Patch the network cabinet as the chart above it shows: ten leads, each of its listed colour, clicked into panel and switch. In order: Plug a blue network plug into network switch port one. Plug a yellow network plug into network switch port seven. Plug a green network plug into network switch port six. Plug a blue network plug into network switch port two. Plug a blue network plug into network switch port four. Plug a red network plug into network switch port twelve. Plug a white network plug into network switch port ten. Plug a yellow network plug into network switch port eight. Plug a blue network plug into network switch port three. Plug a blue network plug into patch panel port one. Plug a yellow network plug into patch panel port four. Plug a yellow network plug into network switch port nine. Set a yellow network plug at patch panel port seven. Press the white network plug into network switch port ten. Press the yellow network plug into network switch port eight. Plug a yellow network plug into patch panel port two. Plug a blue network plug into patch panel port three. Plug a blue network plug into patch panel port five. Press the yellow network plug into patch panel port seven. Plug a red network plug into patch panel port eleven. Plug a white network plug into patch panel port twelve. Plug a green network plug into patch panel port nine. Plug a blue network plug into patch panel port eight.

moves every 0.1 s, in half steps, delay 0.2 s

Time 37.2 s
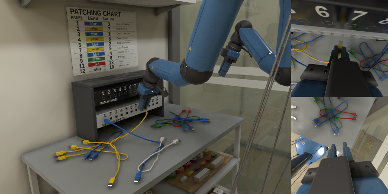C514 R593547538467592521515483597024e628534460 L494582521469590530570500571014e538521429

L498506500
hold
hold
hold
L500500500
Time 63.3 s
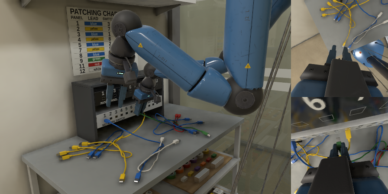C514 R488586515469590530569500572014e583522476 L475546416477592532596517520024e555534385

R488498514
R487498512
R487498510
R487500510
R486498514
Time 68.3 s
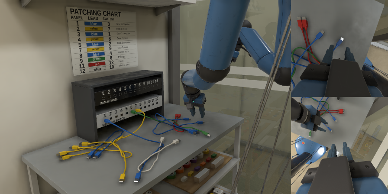C514 R592546540467592521514483598024e628534462 L564596531528588540582500443039e551522430

hold
L505516509504504498500
L512532519507508495500
L513536523507506495500
L513536521504504498500
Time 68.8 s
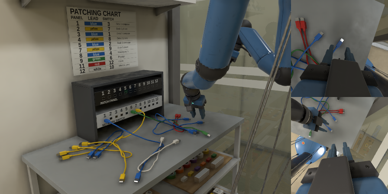C514 R592546540467592521514483597024e628534462 L565600532531586541580500441039e551520434

L512530515502502498500
L509522511
L505512505
hold
hold
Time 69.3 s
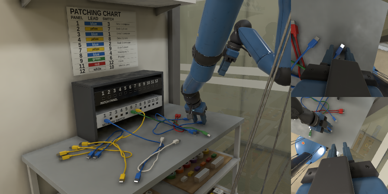C514 R592546540467592521514483597024e628534462 L568607537533584542579499439039e551510447

hold
hold
hold
L500500500500500500461
hold
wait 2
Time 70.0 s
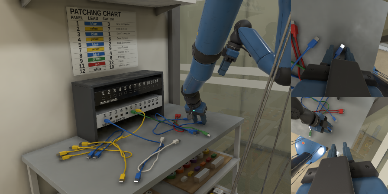C514 R592546540467592521514483598024e628534462 L568607536533584542579499439039e551510447

hold
hold
hold
hold
hold
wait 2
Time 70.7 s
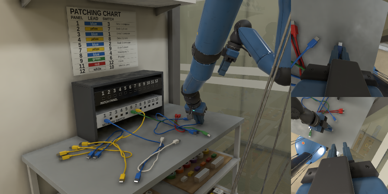C514 R592546540467592521514483598024e628534462 L568607536533584542579499439014e551510447

hold
hold
L500480500
L498460498500498500500
L487454491500494500500
L463452480502486500500
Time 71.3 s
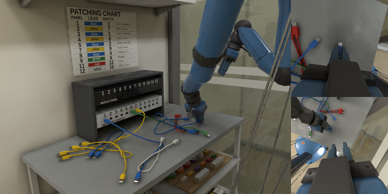C514 R592546540467592521514483598024e628535462 L567603536533584542580499440014e551516441

L442452469502480500500
R500498500 L425458459502472498500
L410464452502464498500
L401470449504458500500
L397476448504456500500
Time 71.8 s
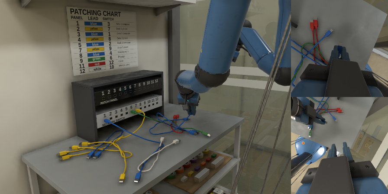C514 R592546540467592521514483598024e628535462 L550591527523583550591499459014e548527420

L399478448504452500500
L401478447504450500500
L397480450504450502500
L395482450504448502500
L393484450504448502500
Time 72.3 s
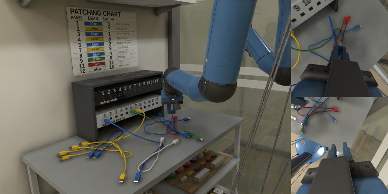C514 R592546540467592521514483598024e628534462 L519583512495581559600500508014e548533403

L395484450504450502500
L395484448502450502500
L393486448502452504500
L393490450502456504500
L394494454502458504500
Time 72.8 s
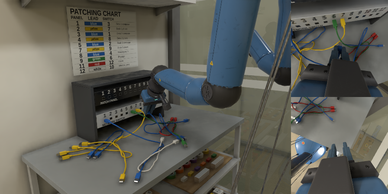C514 R592546540467592521514483598024e628534462 L490579498468579553585500552014e548534396

L397506464502464504500
L405520477500472502500
L429528494500482502500
L459530511
L483520512
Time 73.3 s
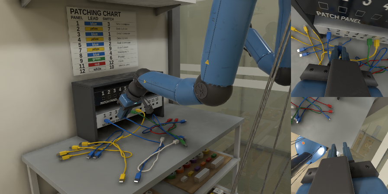C514 R592546540467592521514483597024e628534462 L467584492454577544569500573014e542532401

L497506504
L500500500
hold
hold
hold
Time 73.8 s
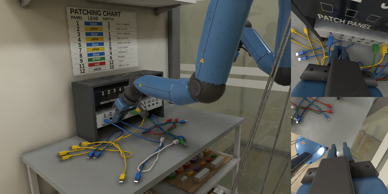C514 R592546540467592521514483597024e628534462 L465585493454577544569500573014e540532403

L495500505502500502500
L489498509502500504500
L487498512
L489500511
L489500511
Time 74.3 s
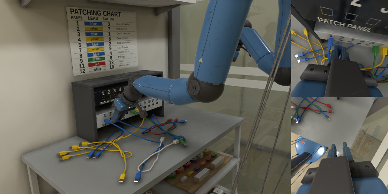C514 R592546540467592521514483597024e628534462 L463585495452576545569500573014e539531405

L487498512
L488498514
L488500514
L486500516
L482500518
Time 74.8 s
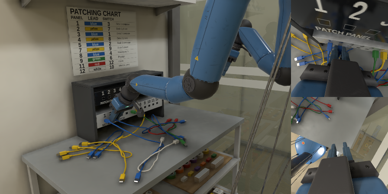C514 R593546539467592521514483597024e628534462 L461585497453576544569500573014e536530408

L486500516
hold
L497500506
L502500500
L504500500
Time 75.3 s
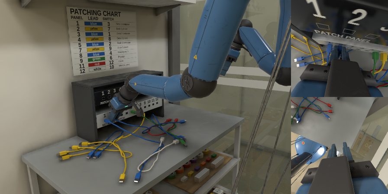C514 R593546539467592521514483597024e628535462 L460585497452576544569501573014e536530409

hold
hold
L502500502502502500514
L502500502502502500510
hold
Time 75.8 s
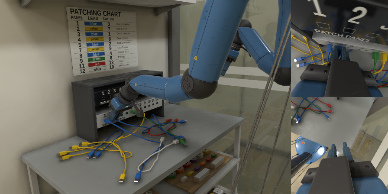C514 R592546540467592521514483597024e628535462 L460585497452575545569500573014e536530408

hold
L502498500
hold
R498500496500502500500 L502496496
R485506480500504500500 L509484487
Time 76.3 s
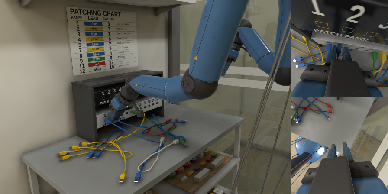C514 R592546540467592521515483597024e628535462 L461585498452575546569500572024e536530408

R469514459500508500500 L517468472498500500500
R448526440498516500500 L522456445496506498500
R432538422496522500500 L521450421492514497500
R431546410494524501500 L517448405490518497500
R436552407492526499500 L514450400487520495500
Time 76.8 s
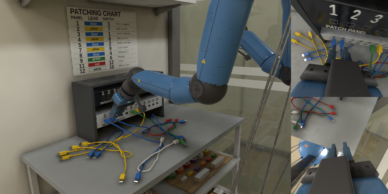C514 R581552527470593523526484595024e634533452 L465576486456577545573502569024e543533398

R439556409490530499500 L516452399483522496500
R437556413490532499500 L516452401484524498500
R437554415490530499500 L517456403484526498500
R437554413490530501500 L517458403482526498500
R437556413490530503500 L518458401482526500500
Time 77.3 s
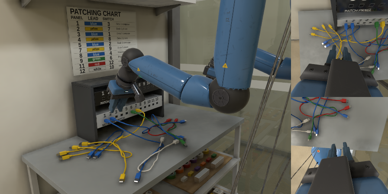C514 R562568500479595523554491584024e646532455 L470561455468585542587509548024e551534387

R435558415490530503500 L516456399484524502500
R434558417490528503500 L516458397484522502500
R436560419492526501500 L516460397484520504500
R439562427492522501500 L513464406486518504500
R444560440492516503500 L510470416488514501500
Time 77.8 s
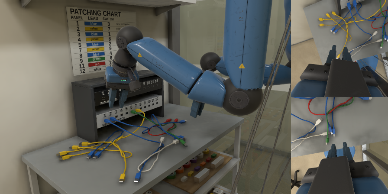C514 R546583479483596522573497568024e636534463 L474550430474589536594516529024e556534384

R462554468494510503500 L505482441490510499500
R481544492 L500494466494506497500
R494524501 L498500486
hold
R500500502
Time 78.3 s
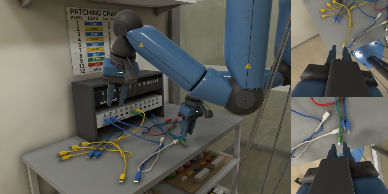C514 R537596471484597520578500562024e627535463 L475546416477592532597517520024e556534385

hold
R500500500
L500500498
R498502502500506500500
R497508504500516500500
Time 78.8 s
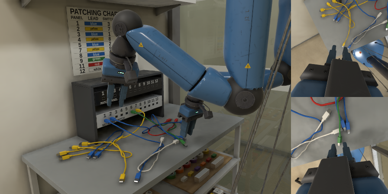C514 R537596471484597520578500562024e627535463 L475546416477592532597517520024e556534385

R495514507500524500500
R493516507500526500500
R493524509502522500500
R495534511502516500500
R495536509500508500500
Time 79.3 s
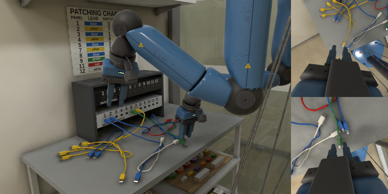C514 R536601473488597523589500545024e622534463 L476546416477592532597517520024e556534385

R495532507
R497522504
hold
R500500500
hold
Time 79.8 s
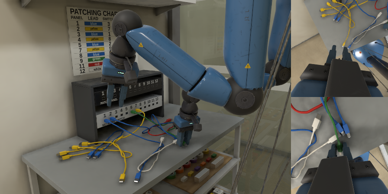C514 R535608475489597524591500542024e619534463 L476546416477592532597517520024e556534385

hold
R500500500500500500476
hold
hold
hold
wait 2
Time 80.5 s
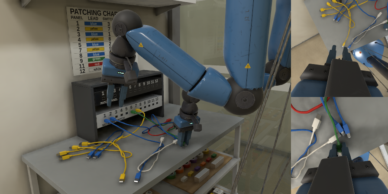C514 R535608475489597524591500542017e620534463 L476546416477592532597517520024e556534385

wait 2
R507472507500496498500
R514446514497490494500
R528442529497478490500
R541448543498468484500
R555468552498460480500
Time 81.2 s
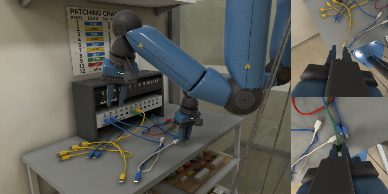C514 R537600477490597522588498548017e623534464 L475546416477592532597517520024e556534385

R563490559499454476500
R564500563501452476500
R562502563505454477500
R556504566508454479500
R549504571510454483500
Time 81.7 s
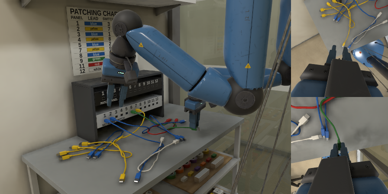C514 R553595493501598519559484579012e630534463 L476546416477592532597517520024e556534385

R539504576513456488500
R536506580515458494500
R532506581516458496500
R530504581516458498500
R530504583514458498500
